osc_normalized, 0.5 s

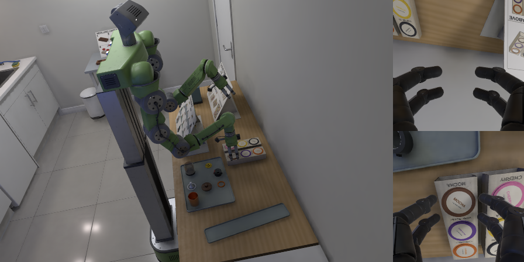R 437 -43 62, 6 0 -100, 8 100 1, 66, tips 18 -41 146, 18 41 146, -18 40 147, -18 -40 146. L 499 247 292, 50 7 -86, -15 99 0, 46, tips 19 31 131, 18 -31 131, -18 -31 131, -18 31 131. Base. Camera 257 -1237 1203, -1 79 -61, 98 -11 -15

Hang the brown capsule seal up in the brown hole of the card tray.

[0.118, -0.326, 0.479, -0.022, -0.271, -0.013, -0.05, 0.000, 0.000, 0.000, 0.000, 0.000, 0.000, 0.000, 0.000, 0.000, 0.000, 0.000, 0.000, 0.000, 0.000, 0.000, 0.000, 0.000, 0.000, 0.27, 0.000, 0.000, 0.000, 0.000, 0.000, 0.000, 0.000, 0.000, 0.000, 0.000, 0.000, 0.000, 0.000, 0.000, 0.000]
